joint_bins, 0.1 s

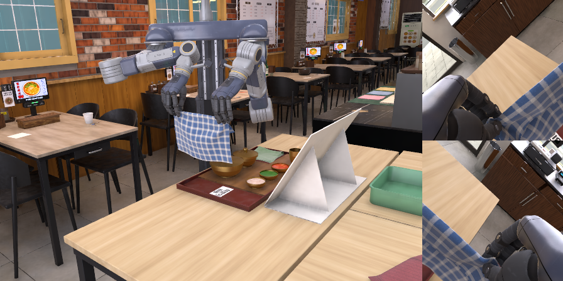R joints 19 84 -81 112 52 -116 107, 437 -70 271, 0 0 -100, 89 -45 0, 0, tips 16 43 122, 23 54 125, 4 51 124, -13 47 122, -27 49 109. L joints 6 49 -12 89 32 -104 -21, 554 102 272, 0 0 -100, -73 68 0, 0, tips 15 -46 122, 22 -56 127, 3 -52 125, -13 -47 122, -28 -49 109. Torso joints 636. Base. Camera 1720 194 547, -95 -11 -28, -10 99 -4

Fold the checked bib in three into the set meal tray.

128 128 128 128 128 128 128 0 128 128 128 128 128 128 128 128 128 128 128 128 128 128 128 128 128 128 128 128 128 128 0 128 128 128 128 128 128 128 128 128 128 128 128 128 128 128 128 128 128 128
